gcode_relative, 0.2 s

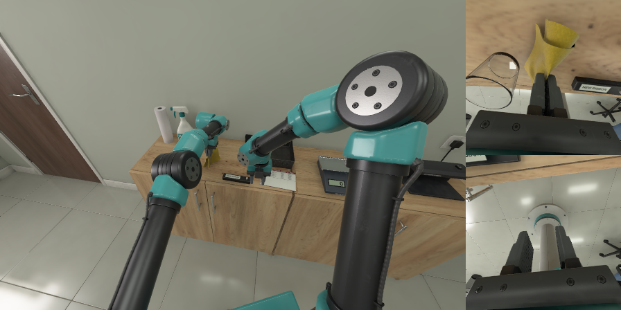R 518 -242 146, -1 -1 -100, -34 -94 1, 36. L 792 -69 107, -3 1 -100, -47 -88 1, 3. Camera 52 -20 711, 74 -18 -65, -24 -97 0

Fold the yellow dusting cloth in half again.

T2 G91 G1 X0.0 Y0.0 Z0.0 A0.0 B0.0 C0.0 S0.0
